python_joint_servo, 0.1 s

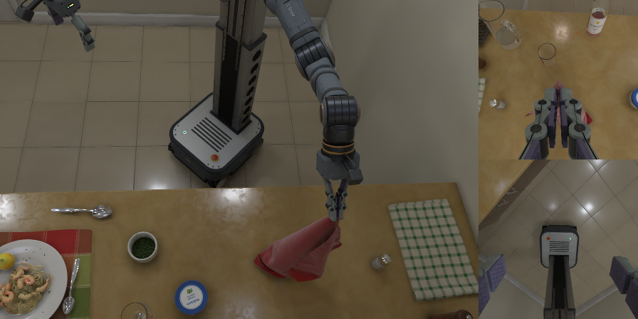R joints 106 -23 11 7 -115 25, 608 27 527, 0 0 -100, 0 -100 0, 106. L joints 55 63 59 26 -87 13, 508 773 477, 38 51 -77, 78 -62 -3, 2. Torso joints 929. Camera 918 759 1295, -39 -24 -89, -66 75 8
right.servo_j([1.848, -0.399, 0.191, 0.117, -2.014, 0.435])
right.gripper.move(0.106)
left.servo_j([0.968, 1.104, 1.032, 0.453, -1.523, 0.235])
left.gripper.move(0.002)
torso.move(0.929)

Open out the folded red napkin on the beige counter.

right.servo_j([1.849, -0.399, 0.191, 0.118, -2.015, 0.435])
left.servo_j([1.068, 1.073, 0.990, 0.344, -1.479, -0.014])
left.gripper.move(0.004)
